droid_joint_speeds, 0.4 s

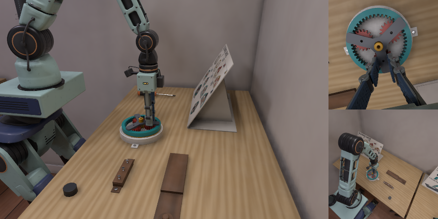R joints -15 28 -6 127 7 25 4, 399 64 67, 0 0 -100, 0 100 0, 21. Torso joints 355. Base. Camera 600 -701 466, -17 89 -42, 98 19 -1

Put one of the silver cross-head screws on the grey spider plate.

[0.00, 0.00, 0.00, 0.00, 0.00, 0.00, 0.00, 0.74, 0.000, 0.000, 0.000, 0.000]
